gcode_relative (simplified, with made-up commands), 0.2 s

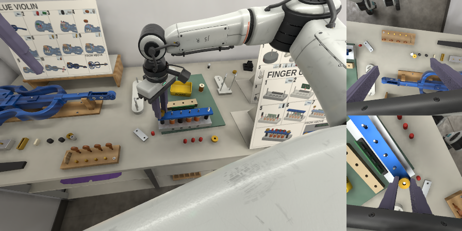R 451 -103 107, 0 0 -100, -55 84 0, 27. L 483 219 346, 0 0 -100, 0 100 0, 128. Base. Head -22 53. Camera 139 -28 509, 56 -22 -80, -37 -93 0

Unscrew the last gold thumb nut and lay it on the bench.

T1 G91 G1 X0.1 Y-0.2 Z2.0 A0.0 B0.0 C6.5 S21.3
